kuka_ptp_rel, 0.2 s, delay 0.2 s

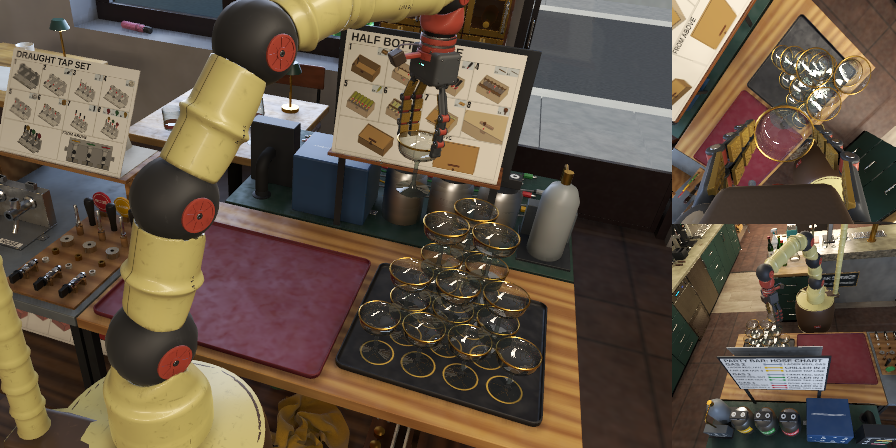R joints 33 15 11 66 0 88 20, 545 -328 479, 0 1 -100, -80 -60 -1, 88. Torso joints 259. Camera -522 -349 944, 83 14 -54, 21 -98 7

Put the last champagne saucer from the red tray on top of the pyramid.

PTP_REL {A1 3.71, A2 2.00, A3 -0.46, A4 -2.00, A5 -0.01, A6 0.45, A7 -3.71}
GRIP(84.1)
